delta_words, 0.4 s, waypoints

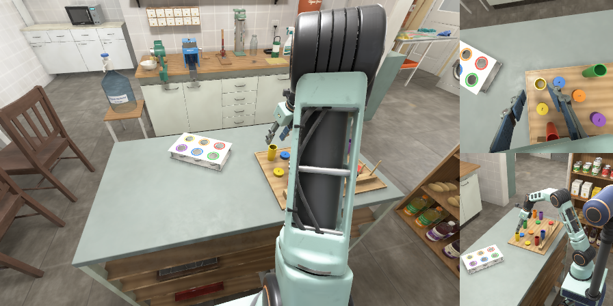R 189 490 640, -13 94 30, 92 0 39, 56. Base. Camera 643, 0 67 74, 100 0 0

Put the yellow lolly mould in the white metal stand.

R left 3 down 25 away 19 tipaway 2 ccw 1 tipleft 1 B500500500
